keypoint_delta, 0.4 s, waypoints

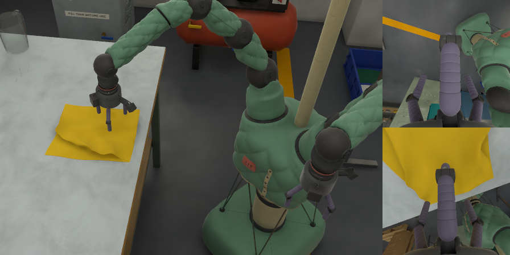R -238 1119 1066, -3 100 3, -2 -3 100, 94. L 350 981 640, 0 100 0, -64 0 77, 102. Camera 2027, 3 73 68, 100 -4 0

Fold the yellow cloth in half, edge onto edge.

R545502497464498499547503495 L500500500
